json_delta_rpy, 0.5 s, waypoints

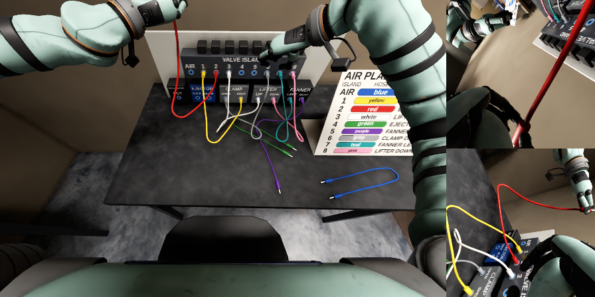R 525 -136 293, 45 -3 -89, 17 98 6, 13, tips 14 21 90, 14 58 91, 6 36 62. L 595 118 414, 99 -7 8, 8 99 -10, 3, tips 14 -27 90, 15 -48 91, 6 -38 53. Base. Head 0 52. Camera 123 0 522, 53 0 -85, 0 -100 0

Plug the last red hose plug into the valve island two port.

{"right": {"position": {"x": 0.1, "y": -0.2, "z": 0.4}, "thumb": {"thumb_x": -0.6, "thumb_y": -0.3, "thumb_z": 0.4}, "index": {"index_x": -0.1, "index_y": -0.1, "index_z": 0.0}, "middle": {"middle_x": 0.0, "middle_y": 0.0, "middle_z": 0.1}}, "left": {"position": {"x": 8.4, "y": 19.2, "z": -197.0}, "rotation": {"roll": -1.0, "pitch": 8.4, "yaw": -1.0}, "grip": 0.00, "thumb": {"thumb_x": 0.5, "thumb_y": -6.3, "thumb_z": -2.8}, "index": {"index_x": 0.9, "index_y": 6.7, "index_z": -3.6}, "middle": {"middle_x": 0.0, "middle_y": 0.0, "middle_z": 0.1}}, "base": {"forward": -0.1, "left": 0.0, "turn_left": 0.0}}
